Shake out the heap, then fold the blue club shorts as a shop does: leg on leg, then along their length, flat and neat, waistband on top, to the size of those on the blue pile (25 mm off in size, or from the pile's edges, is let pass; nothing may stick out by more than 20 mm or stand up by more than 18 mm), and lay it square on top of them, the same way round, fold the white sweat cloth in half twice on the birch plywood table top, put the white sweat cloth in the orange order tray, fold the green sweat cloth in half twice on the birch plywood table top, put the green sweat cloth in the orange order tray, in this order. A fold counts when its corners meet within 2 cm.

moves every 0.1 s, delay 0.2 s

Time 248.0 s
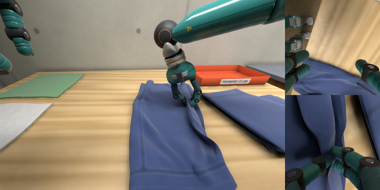C532 R543552330542590489587456477000t500493646i512504647m488505647e583478307 L460503284500600500461500592069t500544646i512457647m488458646e401428241 E480532

R503486500503501512500
R504489500503500513500
R506493499503500513500
R507496499503500514500
R509497499503500514500
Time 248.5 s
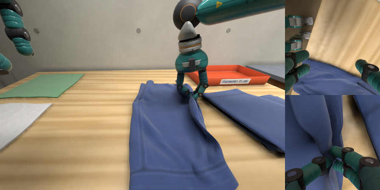C532 R545546330521598494594478475000t500494646i512504647m488505647e598472302 L460503284500600500461500592069t500544646i512457647m488458646e401428241 E480532

R510498499504500513500
R511500499504500513500
R511501499503500513500
R511503499503500514500
R511506499504500514500
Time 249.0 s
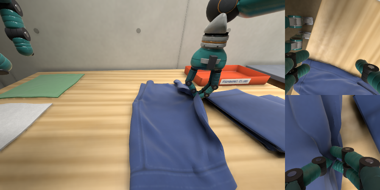C532 R549545330497600501597504475000t500494646i512504647m488505647e614469292 L460503284500600500461500592069t500544646i512457647m488458646e401428241 E480532

R511509498504500513500
R511511498503500513500
R510511499503500512500
R509511499503500511500
R507510499502500508500
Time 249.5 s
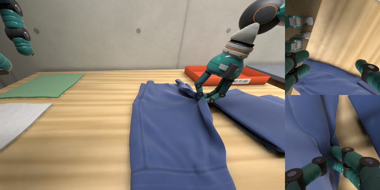C532 R554550329473596507593528476000t500494645i512504647m488505647e625467282 L460503284500600500461500592069t500544646i512457647m488458646e401428241 E480532

R505507499501500505500
R502503500501500503500
R501501500
hold
hold
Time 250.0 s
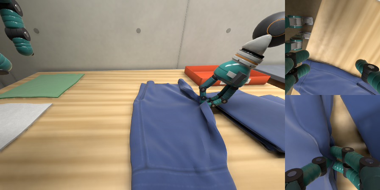C532 R556553329464593510590538477000t500494645i512504647m488505647e628467278 L460503284500600500461500592069t500544646i512457647m488458646e401428241 E480532

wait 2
R500500500499500498500t500528481i500476486m500477487
R499500500498500495500t500516489i500488492m500489493
R498499500498501492500t500496498i500507498m500506499
R498499501498501490500t500484500i500517499m500516500
R499499501497500490500t500482501i500518500m500518501
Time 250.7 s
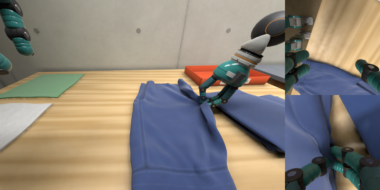C532 R556553329468595508591533476000t500493645i512505647m488506646e626468281 L460503284500600500461500592069t500544646i512457647m488458646e401428241 E480532

R498498500497500490500
R498498500498500491500t500495501i500506501m500505501
R499499500499500494500i500501500m500501500
R500500500499500497500m500499500
hold
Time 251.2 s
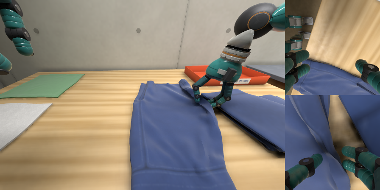C532 R556553329486599504596515474029t500476646i512523647m488523647e621469286 L460503284500600500461500592069t500544646i512457647m488458646e401428241 E480532

hold
hold
R501496499
R503491499
R504485499500500499500
R504481500
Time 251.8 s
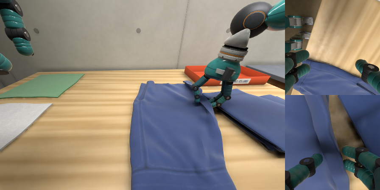C532 R556551329487599504596514475029t500477646i512522646m488522647e622468286 L460503284500600500461500592069t500544646i512457647m488458646e401428241 E480532

R503480502499500497500
R501480505498500494500
R500480509498500493500
R500481511498500494500
R501485511498500495500
